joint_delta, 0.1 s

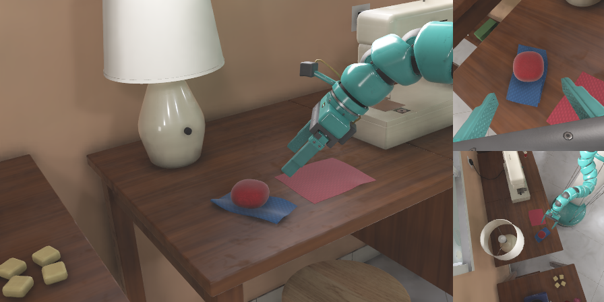R joints 5 1 -28 32 -39 -27 -38, 640 -163 864, 67 2 -74, 3 -100 0, 92. Torso joints 719. Camera 539 653 1234, 24 -89 -40, -97 -23 -7

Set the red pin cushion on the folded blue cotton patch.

done
